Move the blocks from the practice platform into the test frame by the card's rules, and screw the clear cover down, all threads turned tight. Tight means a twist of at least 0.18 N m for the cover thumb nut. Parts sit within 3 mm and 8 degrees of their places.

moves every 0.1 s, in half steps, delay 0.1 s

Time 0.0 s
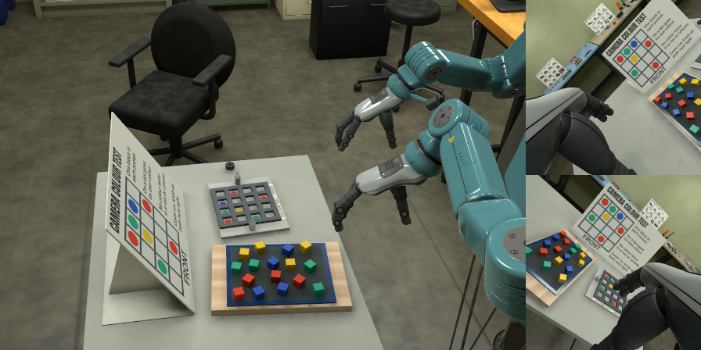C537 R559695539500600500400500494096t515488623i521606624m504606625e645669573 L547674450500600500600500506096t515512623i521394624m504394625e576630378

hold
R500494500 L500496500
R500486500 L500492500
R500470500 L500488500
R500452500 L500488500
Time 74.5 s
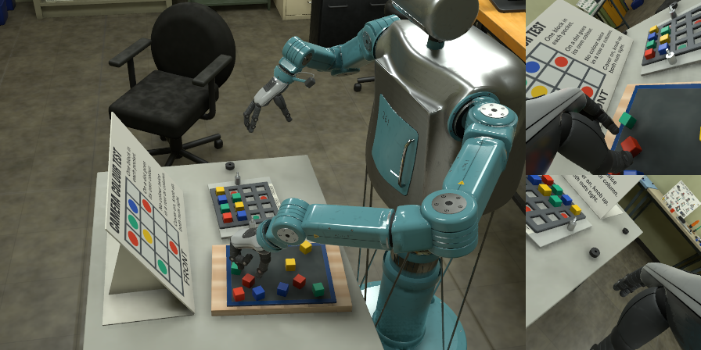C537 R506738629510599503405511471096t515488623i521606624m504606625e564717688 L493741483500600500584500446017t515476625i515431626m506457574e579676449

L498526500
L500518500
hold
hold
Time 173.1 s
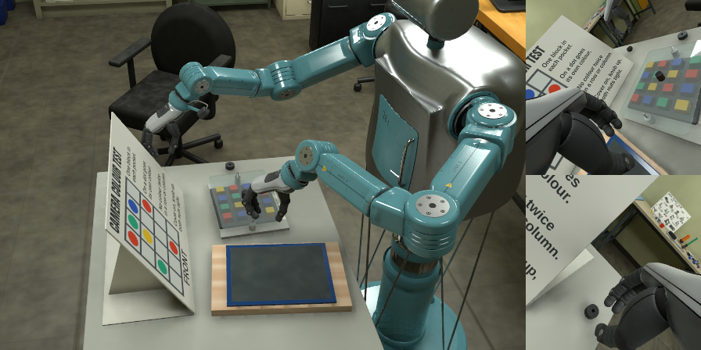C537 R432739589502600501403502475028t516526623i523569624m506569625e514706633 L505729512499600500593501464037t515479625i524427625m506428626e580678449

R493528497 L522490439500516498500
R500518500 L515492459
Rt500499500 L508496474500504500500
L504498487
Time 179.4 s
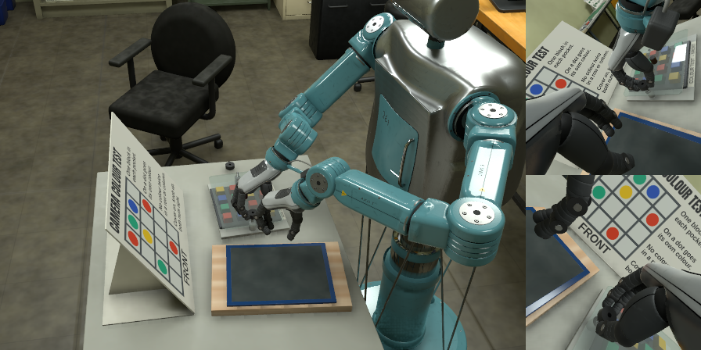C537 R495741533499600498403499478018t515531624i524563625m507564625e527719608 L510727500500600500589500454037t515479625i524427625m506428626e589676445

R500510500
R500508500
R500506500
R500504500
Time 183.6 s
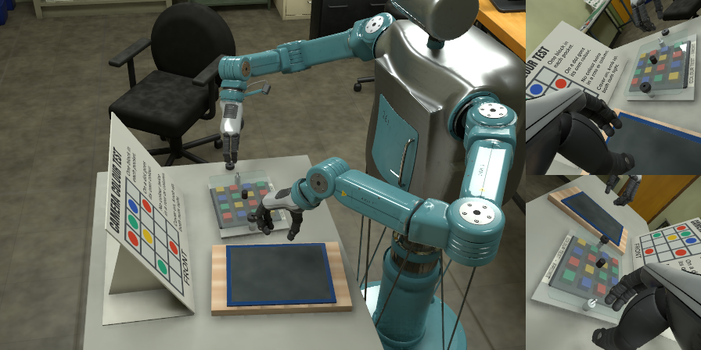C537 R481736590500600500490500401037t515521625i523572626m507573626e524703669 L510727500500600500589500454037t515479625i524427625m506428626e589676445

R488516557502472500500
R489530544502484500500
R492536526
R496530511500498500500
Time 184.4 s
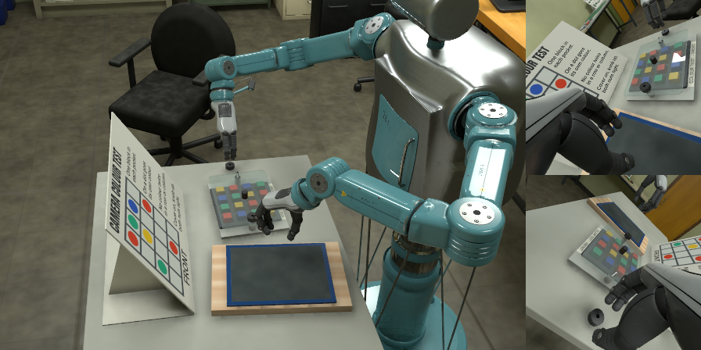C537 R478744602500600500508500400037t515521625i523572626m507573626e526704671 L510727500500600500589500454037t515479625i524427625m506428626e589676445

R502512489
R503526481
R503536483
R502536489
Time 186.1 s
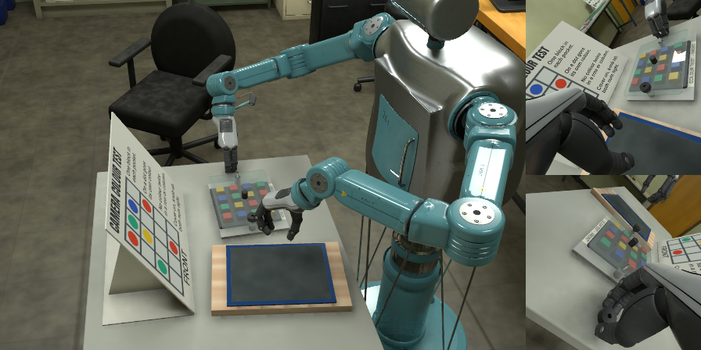C537 R479753598500600500508500400020t515528625i524563626m507563626e527708668 L510727500500600500589500454035t515478625i524428625m506429626e589676445

Rt501509498i500497499m499497498
Rt501513496i499496498m499495497
Rt501514496i499494498
Rt501514496i499493498m500493498 L497502505500496500500
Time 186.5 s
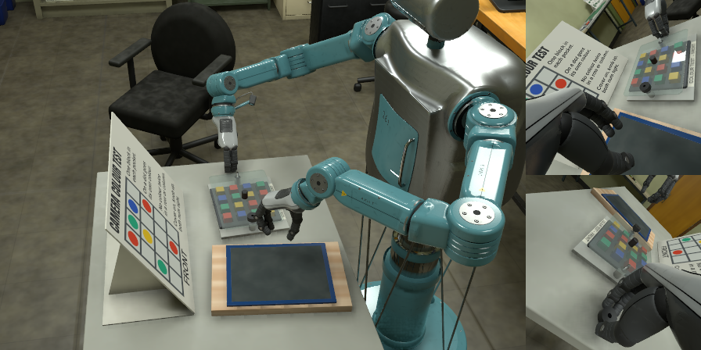C537 R479753598500600500508500400018t516530625i524564626m506563625e527708668 L510727500500600500589500454035t515478625i524428625m506429626e589676445

Rt500511497m500494498 L493504516500492500500
R500494500t500509497i499494498 L490506524500484500500
R500484500m500495498 L487506529498472500500
R500466500 L487506529500464500500
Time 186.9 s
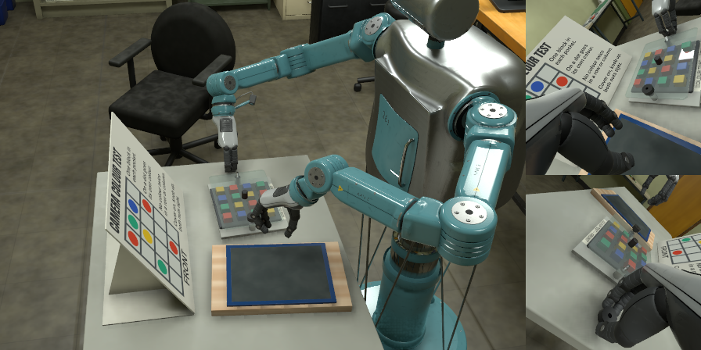C537 R479752598500600500507500400018t515530624i524563625m506562626e527708668 L508728504500600500594500466035t515478625i524428625m506429626e585677447

R500450500i499495499 L487506529500462500500
R500444500500494500500 L487506529500462500500
R500452498500482498500 L487506529500460500500
R503464491500472498500 L487506529500460500500e453502531
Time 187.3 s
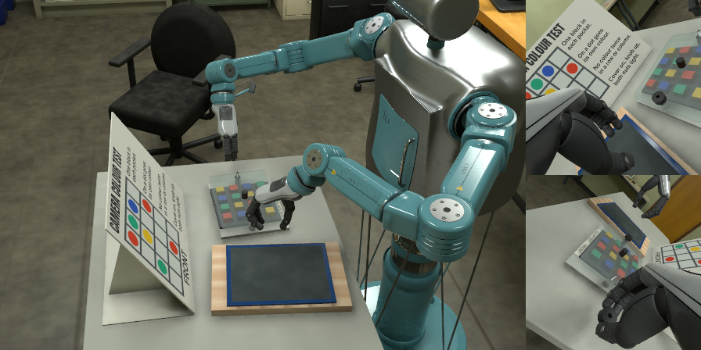C537 R479741598500600500513500401018t515530624i524563626m506562626e524704668 L505729510500600500600500494035t515478625i524428625m506429626e576680451

R505474483500466500500 L487506529500462500500e453504533
R506482477500462500500 L486506527498462500500e454508536
R508490474500462500500 L488508526500460500500
R509494472500462500500 L489506528500460500500
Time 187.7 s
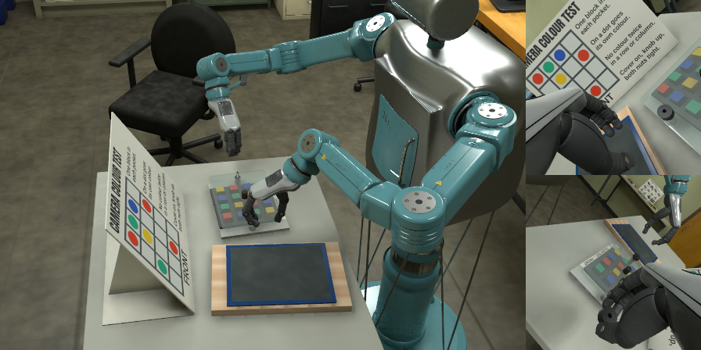C537 R480737594500600500539500408018t515530624i524563626m506562626e519702660 L502730516500600500597500522035t515478625i524428625m506429626e567681459

R509498470502464500500 L487506529500462500500
R507500470502464500500 L487506529500462500500
R509500470500464500500 L486508527500462500500
R509500470500462500500 L487506529498462500500
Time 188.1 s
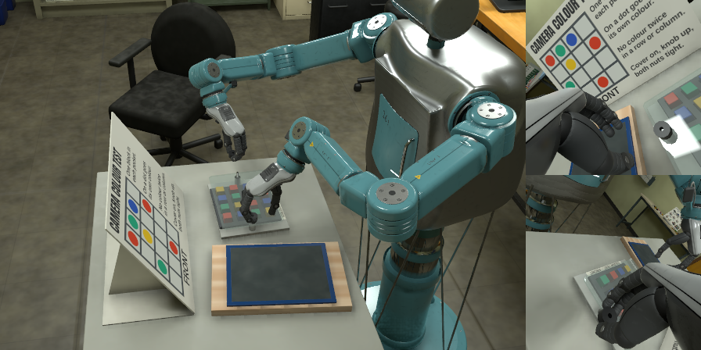C537 R482737588500600500562500422018t515530624i524563626m506562626e515701650 L500732522500600501587499549035t515478625i524428625m506429626e557684470

R509500470500462500500 L487506529498462500500e461506557
R509502470500464500500 L489506528500462500500e465504557
R511504468500468500500t501511497i499494498m500495498 L488508526500462500500e467494556
R509510472500476500500 L487512529500464500500e468484558
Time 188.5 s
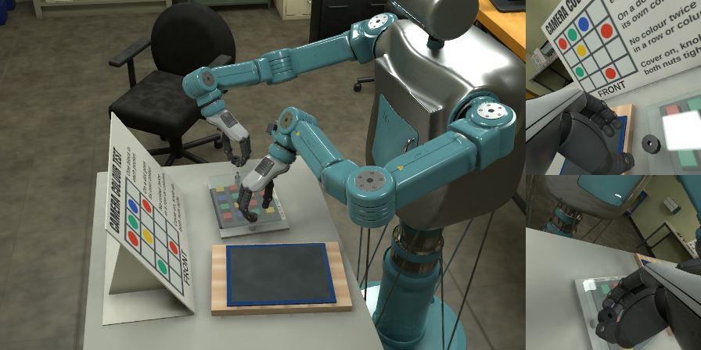C537 R484737581500600500580500441018t515530624i524563626m506562626e512700640 L497733528500600500570499571035t515478625i524428625m506429626e550685481

R505514483500488500500 L485518531498470500500e471482556
R501514494 L490524524500478500500e481490542
R500508498500500502500 L494524513e492504522
L498518502
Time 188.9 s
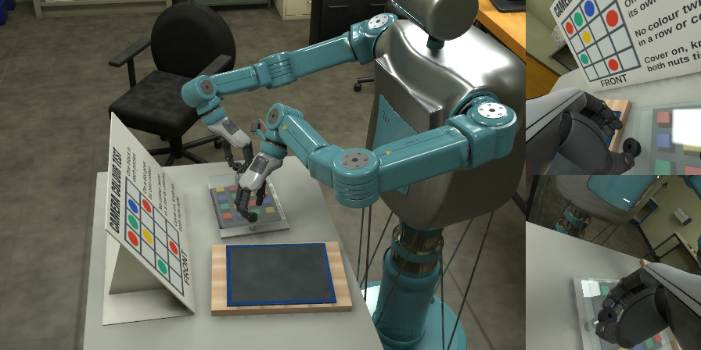C537 R484740579500600500584500445018t515530624i524563625m506562626e511700637 L495738533500600500557500582035t515478625i524428625m506429626e546683490

hold
hold
hold
R500500500500500498500 L500502500
R500504500 L500506500
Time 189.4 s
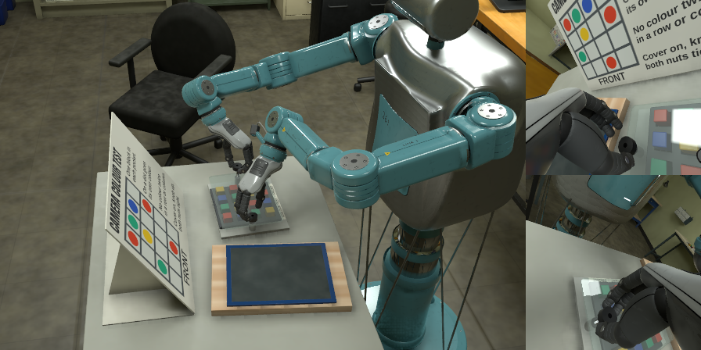C537 R484740579500600500584500445018t515530624i524563625m506562626e511700637 L495739532500600500557500582035t515478625i524428625m506429626e546683490

R500506500500500498500 L500510500
R500510500 L500510500
R500510500 L500510500
R500510500 L500512500
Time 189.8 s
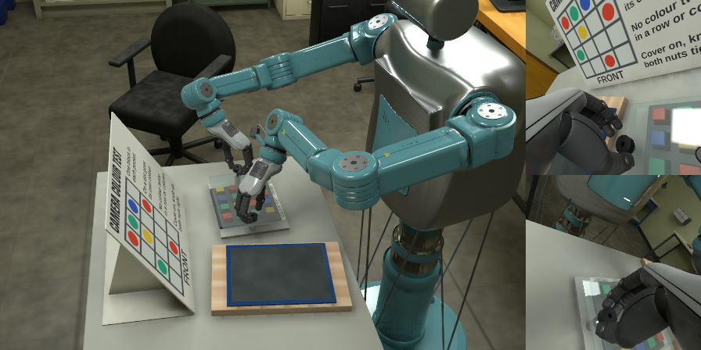C537 R484742579501600500584499445018t515530624i524563625m506562626e512701637 L495741532500600500557500582035t515478625i524428625m506429626e546685490

R500510500 L500512500
R500508500 L500510500
R500506500 L500508500
hold
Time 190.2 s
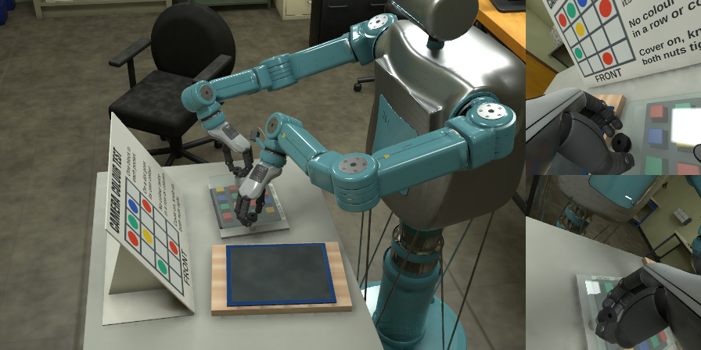C537 R484743579501600500584499445018t515530624i524563625m506562625e512702636 L495743532500600500557500582035t515478625i524428625m506429626e546686491

hold
Lt500498500i500501500m500501500
Rt500513497i499493498m500494498 Lt500494500i500505500m500506500
hold
Rt501513497 Lt500494500i500505500m500506500
Lt500495500i500505500m500506500
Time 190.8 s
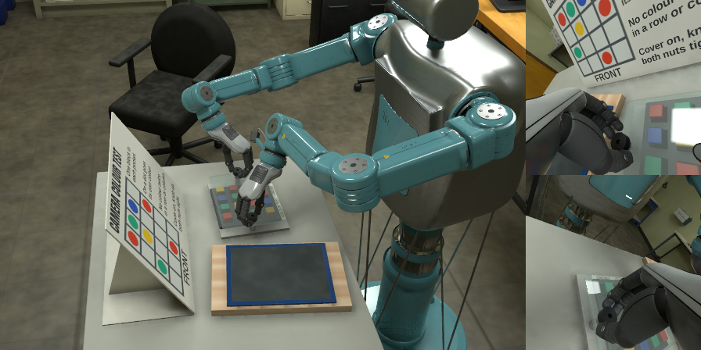C537 R484744579501600500584499445018t514530625i524563625m507563626e512702636 L495743532500600500558500582025t515473625i524433625m506434626e546686491

Lt500498500i500505500m500506500
Lt500500499i500505500m500501499
Lt500497499i500501500m500502499
Lt500491498i499502499m500504498
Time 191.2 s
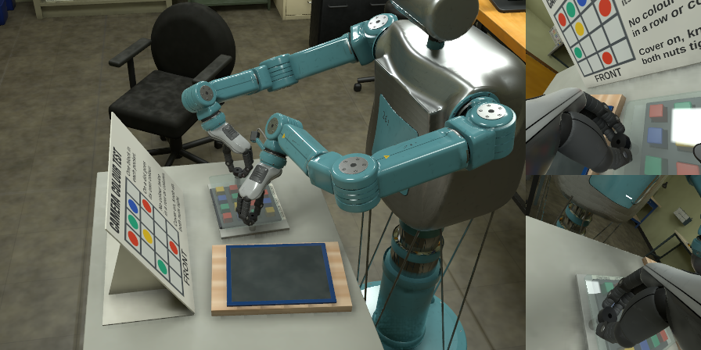C537 R484744579501600500584499445018t515530625i524563625m507563626e512702636 L495743532500600500557500582020t515473625i524438626m506437626e546686491

Lt501486497i499504499m500507498
Li499505499
hold
L500500500i499505498
R500500500500514500500 L500500500500514500500
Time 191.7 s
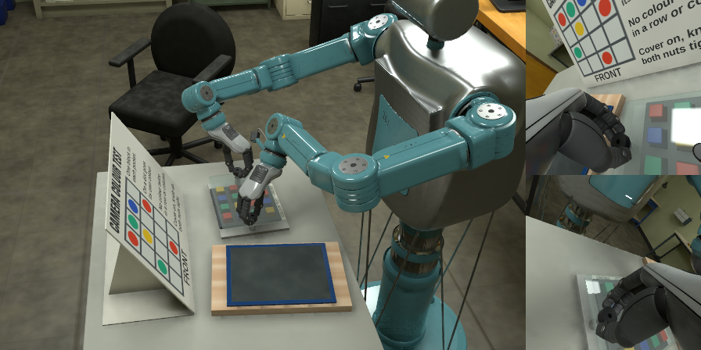C537 R484743579501600500584499445018t515530625i524563625m507563626e512702636 L495743532500600500558500582018t515471625i524438626m507438626e546686491

R500500500500538500500e510508537 L500500500500538500500
R500502502500564500500 L500500500500564500500
R500502502498588500500t502514496i499492498m500493497 L500500500500588500500e528476430
R500502502498602500500t502515496 L500500500500602500500
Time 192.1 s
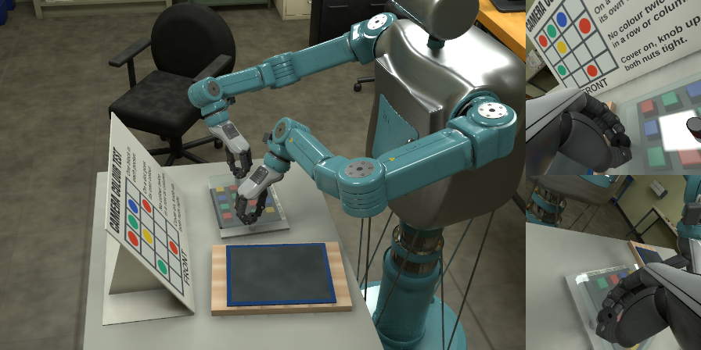C537 R484744578500600500553500415018t514530625i524563625m507563626e516705648 L495743532500600500587500550018t516471625i524438625m507438626e550683481

R500500502498606500500t503516496m499492497 L500500500500606500500t500486496m499507497e542478426
R500500502500606500500 L500500500502606500500t500485496i499506498m499508497
R500500502500604500500i498491497 L502500500502604500500t500484495i499507498e534472449
R498500500498594500500 L502502500502594500500e519460470
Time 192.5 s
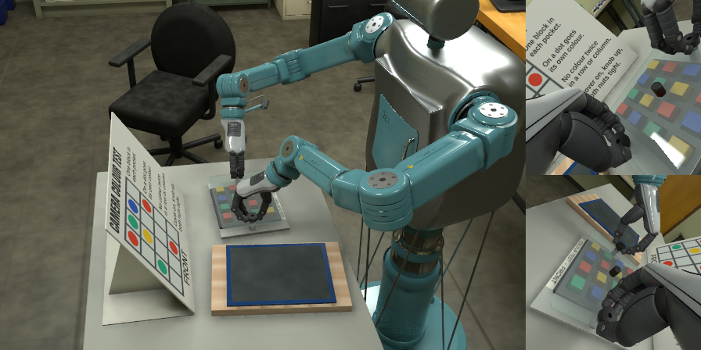C537 R485744579500600500479500402017t515531625i524563626m506563626e524709662 L495743532500600499597499475017t516469624i524437625m506438626e558678467

R498500500498580500500 L500502500502580500500t500486496
R498500500498570500500 L500500500502568500500
R500500500500568500500 L500500500500566500500
R500500500500566502500 L498500500500566500500
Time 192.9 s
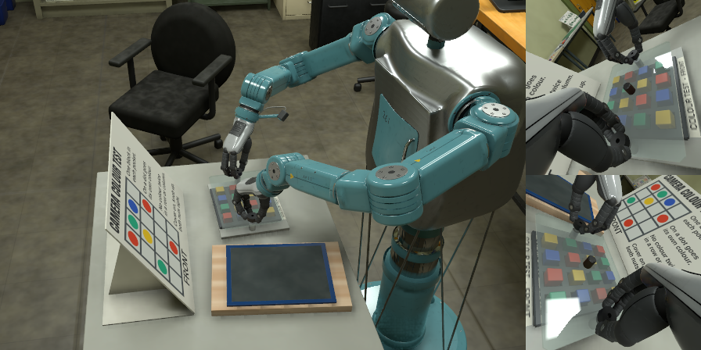C537 R485744579500600499431499427017t516530625i524563626m506562626e528714662 L495743532500600499571500429017t516469624i524438625m506438626e559673466

R500500500500566502500 L498500500500566500500e497552509
R500500502500570500500 L500500500500570500500e495574519
R498500500500584500500 L500500500500586500500
R498500500500592500500 L500500500500594500500
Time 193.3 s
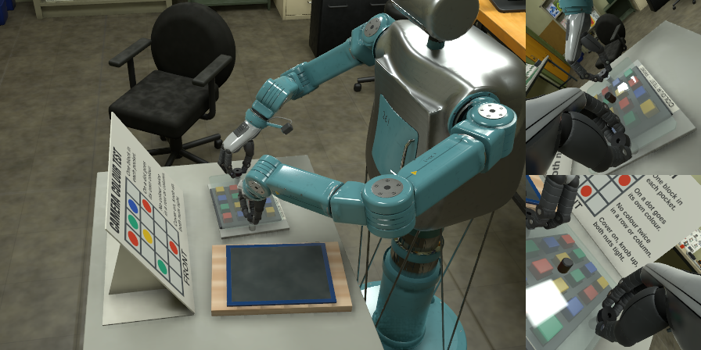C537 R485744579499600499404499473017t516530625i524563626m506562626e528720652 L495743532500600499524499403017t516469625i524438625m506438626e557684471

R500500500500576502500 L500500500502576500500t498486496
R500500500502552502500 L500500500500552500500
R500500500502540500500 L500500500498542502500
R500498498500538500500e477480475 L500500500498540502500t499490497i499505498m501506497
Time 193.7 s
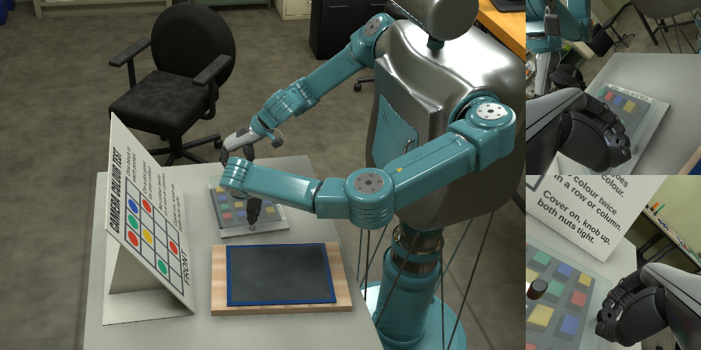C537 R485744578499600500401499517017t516530625i524563625m506562625e528724640 L495743532500600500480500402017t515470625i524438625m506438626e550687482

R499498496500536500500e434424503 L500500500500538500500
R500500498500536500500e415386511 L500500500500538500500i499504499
R500500502500538500500e429388498 L500500500498538500500
R499500504500530500500e458424491 L500500500498528500500t499488497
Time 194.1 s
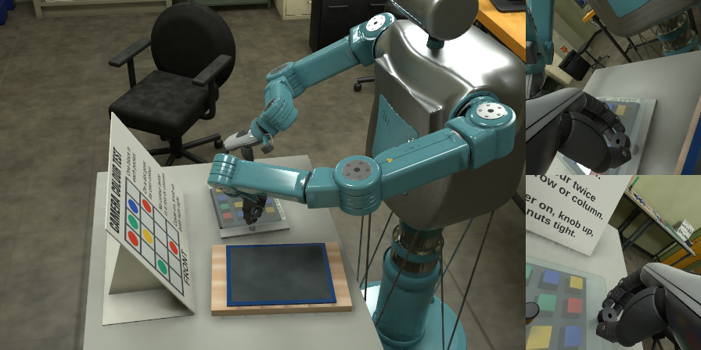C537 R485744578498600500410498543017t514530625i524563625m506562626e514705639 L495743532500600501453500412017t515470624i524438625m507438626e546686492

R498500502500514498500 Lt499489497
R498500502500504498500
Lt500489497
R500500500
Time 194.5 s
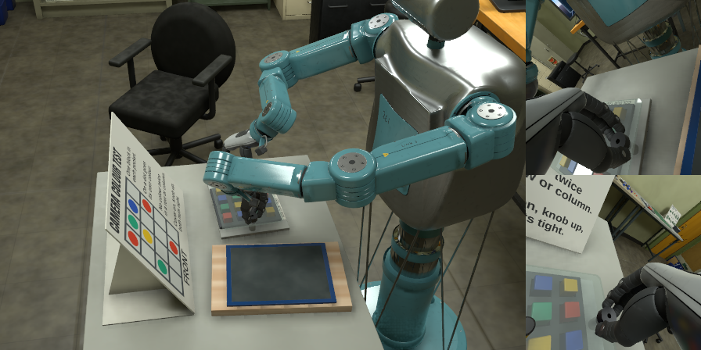C537 R484744578498600501413498549017t515530625i524562625m506561625e512701639 L495743532500600500448500414017t515470624i524438625m507437626e545685494

hold
Rt501516495m500494498
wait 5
R500500500500500500500
Rt500511497i499494498m500496498 Lt501493498i499503499m500504498
Rt500503500i500499500m500499500 Lt500498500i500501500m500501500
Rt500499500i500501500m500501500 Lt500501500i500499500m500499500
Rt500499500i500502500m500501500 Lt500501500i500498500m500499500
Rt500499500i500502500m500502500 Lt500502500i500498500m500498500
Rt500498500i500503500m500503500 Lt500502500i500497500m500497500
Rt500494499i500506500m500508500 Lt500506500i500494500m500493500
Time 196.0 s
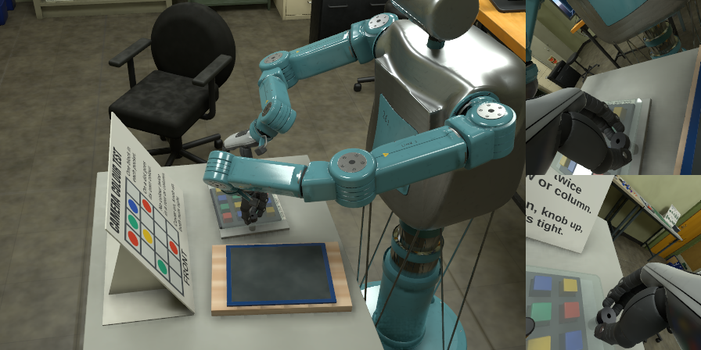C537 R484744579499600501413498549023t515527625i524566626m506564626e512702638 L495743532500600500449500414023t515473625i525435625m507434626e545685494

Rt500495499 Lt500504500
Li499497500m500497500
Rt500499500m500501499
R500500500500492500500t500501500 L500500500500494500500
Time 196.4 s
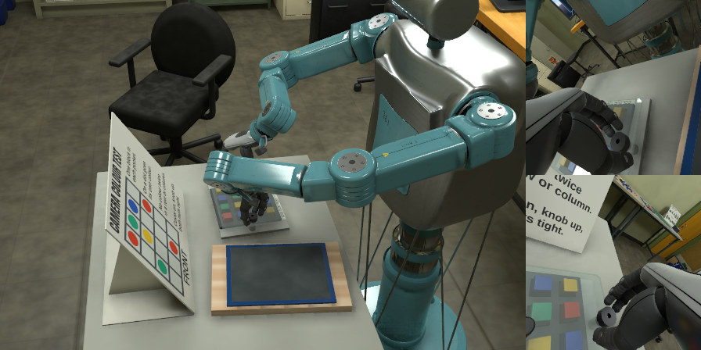C537 R484744578499600501413498549034t515522624i524571626m506571626e512702638 L495744532500600500448500414032t515477625i524430625m507429626e545685494

R500500500500472500500 L500500500500472500500
R500498502500446500500 L500500498500446500500
R500500502500420498500 L500500498500420500500
R500500500500404498500e512464591 L500500500500404500500e552498402
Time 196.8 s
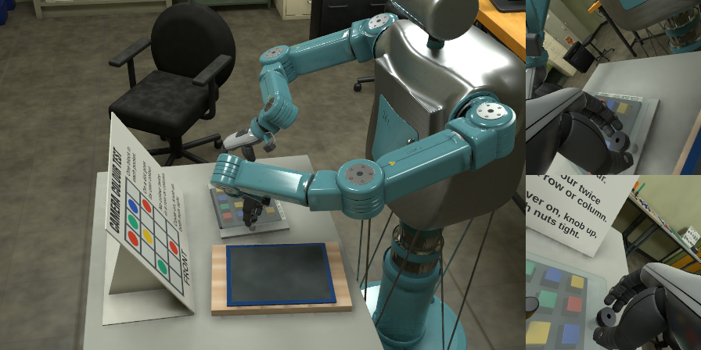C537 R484744578499600500401499515032t515523624i524571626m506570625e513699648 L495744532500600499482499402032t515477625i524430625m507429626e551687481

R500500500500400500500 L502498500502400500500
R500500502498402500500 L502498500502402502500
R500500502498412498500 L500500500502410502500
R500498502498420498500 L500500502502420500500
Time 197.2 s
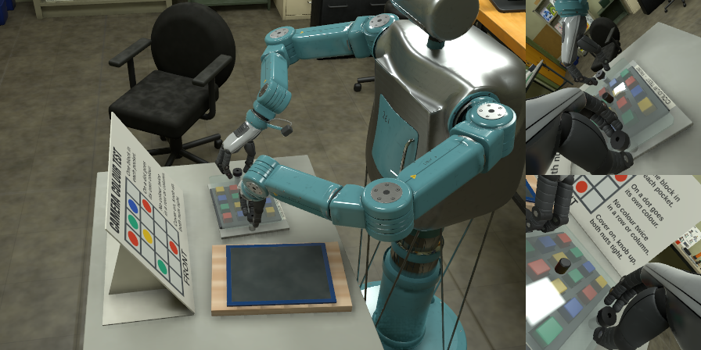C537 R485744579499600500415499448032t515523624i524571626m506570625e517692665 L495744532500600499550499413032t515477625i524430625m507429626e560683467

R500500500500422498500e507466531 L502500502502424500500
R500502500500422498500e499458518 L502500502502424500500
R498500500498422500500 L500498500502422500500e500514502
R496498501498422500500 L498500500500420500500
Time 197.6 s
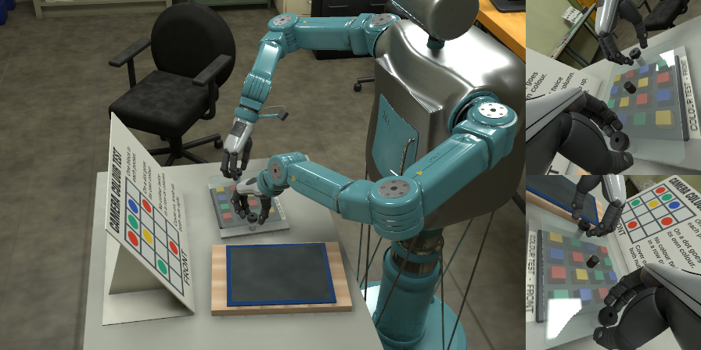C537 R485744579500600500457499410032t515523624i524571626m506570625e517685669 L495744532501600500588499453032t515477625i524430625m507429626e561681465

R496500501500422498500 L496498501500420502500
R498500500500422498500 L498498500500420502500
R500498498500414500500 L500500500500412500500e470522548
R502498498500404500500 L500500500498404500500
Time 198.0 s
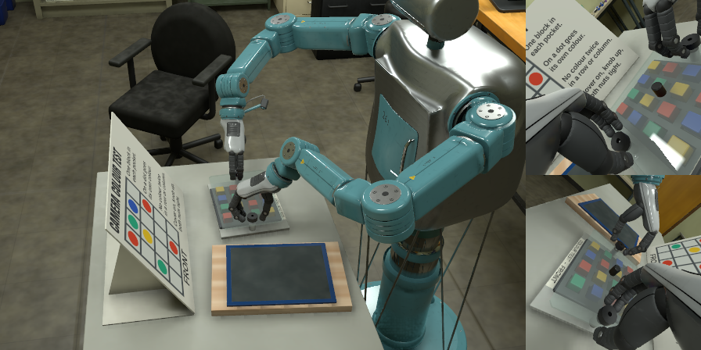C537 R484744579500600500514500401032t515523624i524571626m506570625e514685663 L495743532500600501599500511032t515477625i524430625m507429626e557687471

R502500498498398500500 L498502500498398500500e457520579
R502502500500396500500 L498502500498396498500
R500498500500412500500 L502502500498414498500
R502496498502440502500 L504500501498440498500
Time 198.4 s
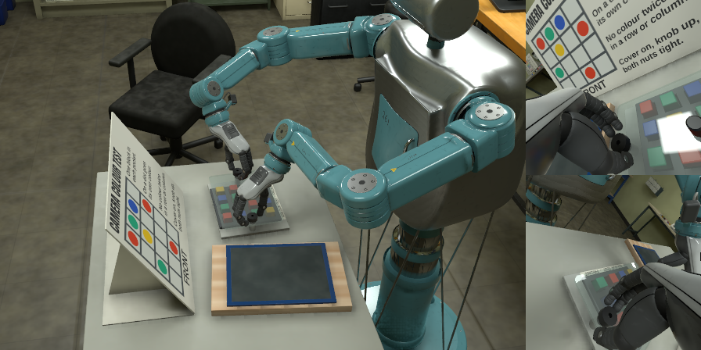C537 R484744579501600498575498434032t515523624i524571626m506570625e509688645 L495743532500600500569500572032t515477625i524430625m507429626e549691487

R502498498503468504500 L502500502500466498500
R502498500502486502500
hold
hold
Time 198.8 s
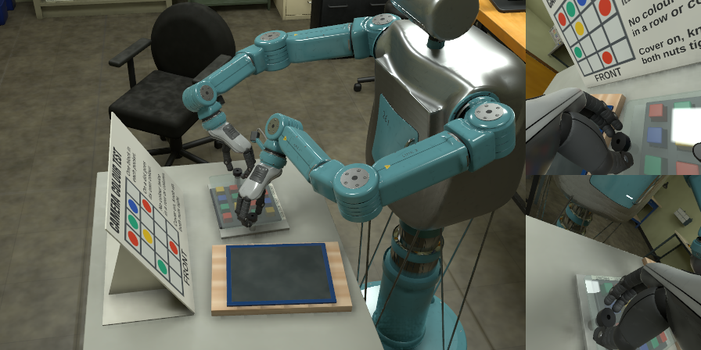C537 R485743578500600499584499446032t515523624i524571626m506570625e508687641 L495743532500600500557500582032t515477625i524430625m507429626e548693491

Rt500501500i500498500 Lt500497500i500501500m500502500
Rt500505500i500494500m500496500 Lt500493500i500505500m500506500
hold
Rt500505500i500494500m500496500 Lt500494500i500505500m500506500
Rt500499500i500494500m500496500 Lt500500499i500505500m500506500
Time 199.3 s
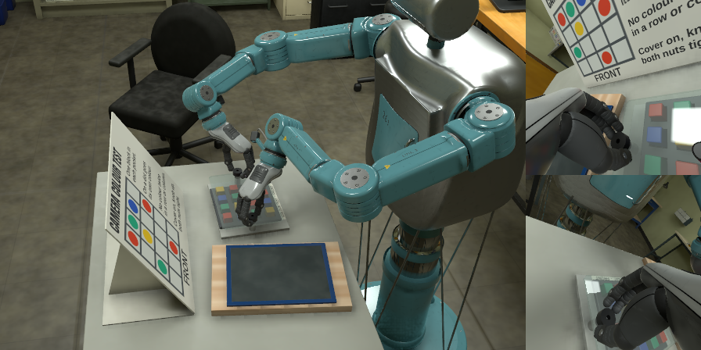C537 R485743578500600500584500446024t515527624i524565626m506567625e508687641 L495743533501600500558500582022t515471625i524434625m507435626e548693491

Rt500499500i500494500m500496500 Li500505500m500502499
Ri500499500m500496501 Lt501494498i500502499m499503498
Rm500496500 Lt501488498i499503499m499505498
Rm500495500 Lt501485497i499504499m500506498
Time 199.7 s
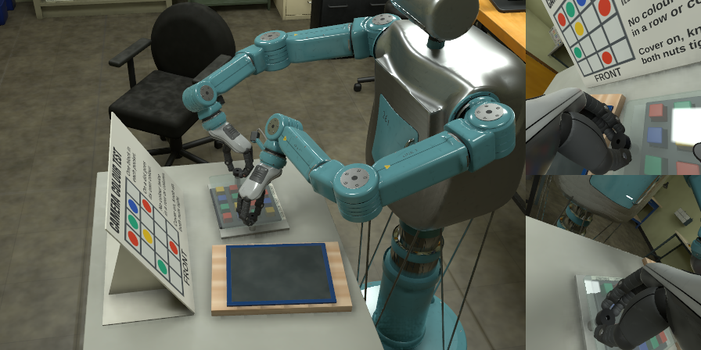C537 R485743578500600500584500446021t515526625i524562626m506562626e508687641 L495743533501600500558500582018t515470624i524436626m506437626e548693491

Rt500503499i500496499m500498499 Lt501488497
Rt501509498i499494498m500496498 Lt501489497i499505498
Rt501514497i499492498m500494497
Rt501512497
Rt501510498i499494498m500495498
R500500500500502500500
R500500500500518500500 L500500500500516500500
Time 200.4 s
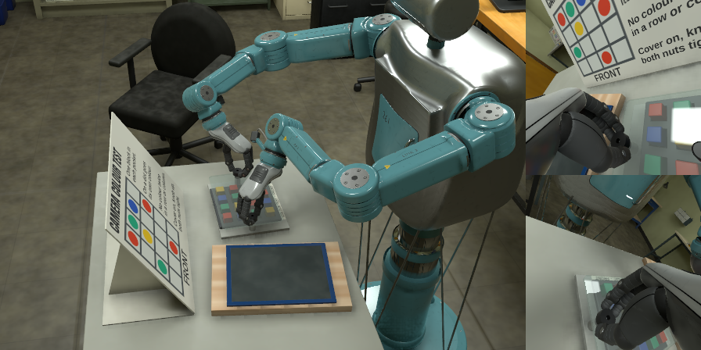C537 R485743578500600500584500445018t515528624i524561626m507561625e508687641 L495743533501600500558500582018t515470624i524437625m507437626e548693491

R498500500500540500500e507496541 L500500500500540500500e510484464
R498502500500566500500 L500500500500568502500
R498502502500590500500t502511497i498493498 L500500500500590500500
R498502502500602500500t502512497m499494497 L500500500500600500500t500488497e537476420
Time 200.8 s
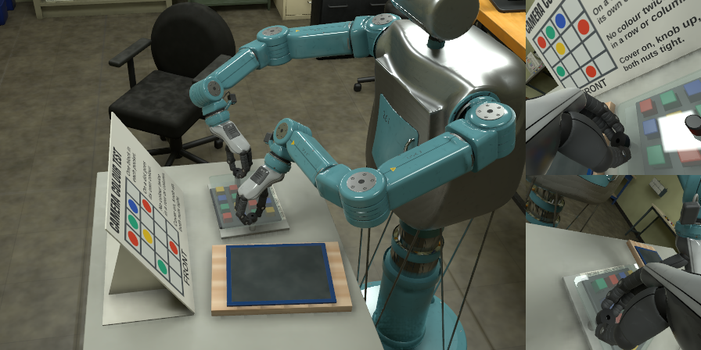C537 R485743578500600500552500414018t515528624i524561625m507561625e511687653 L495744532500600500588500548018t515470624i524436625m507437626e552689480

R498502502500604500500t502514496i498492497m499493497 L500500500500602500500t500487496i499506498m499507497
R500502502500598500500i499491497e523476561 L500500500502596500500t500485496i499507498m499508497
R500502502500590500500 L500500500502588500500
R500502502498582500500 L500502500502584500500e521472468
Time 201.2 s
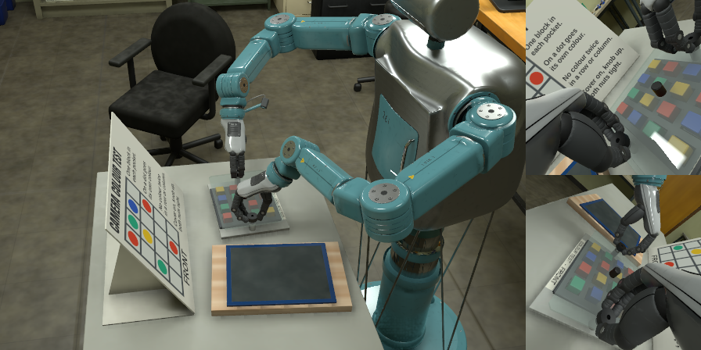C537 R485743578500600501483501401018t515528624i525561625m506561625e515683666 L495744532500600499598500480017t515469624i524436625m506437626e559685467

R500502502498578500500e513510516 L500502500502580500500e509462480
R500502502500576500500 L500500500500574500500
R500502502500576500500 L500500500500572500500
R500502502500574502500 L500500500500574500500
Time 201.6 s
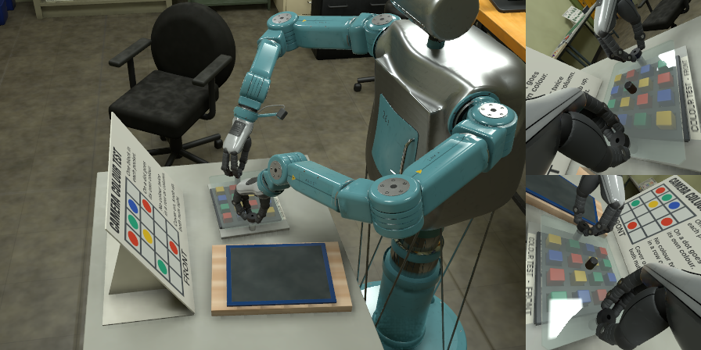C537 R485743578501600500434500425018t514529624i525561625m506562625e517686667 L495744532500600499573499431017t515469624i524436625m506437626e560679465

R500500502500574502500 L498500500500574500500
R500502502500578500500 L498500500500578500500e487550529
R500502502502590500500e479524437 L500500500500590500500
R502502502502602500500 L500502500502602500500
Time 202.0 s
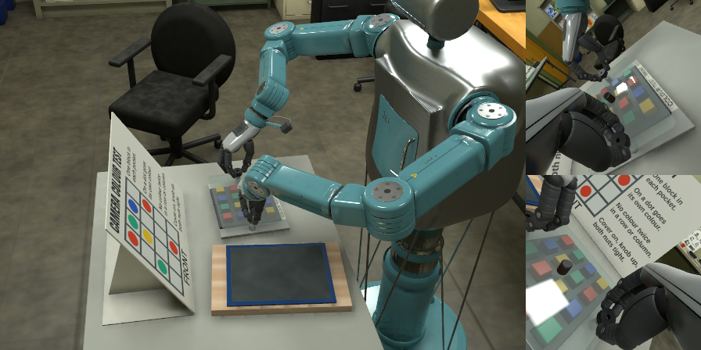C537 R484743578500600499404500474018t515529624i525561625m506562625e514691659 L495744532500600499523499403017t515469624i524436625m506437626e557686471

R502502502502608500500 L500502502500606500500
R502502502502600500500e484528407 L502500502500598500500
R502500502502574502500e486506429 L502500502500574500500
R504500501502546502500e490494455 L502500502498548500500
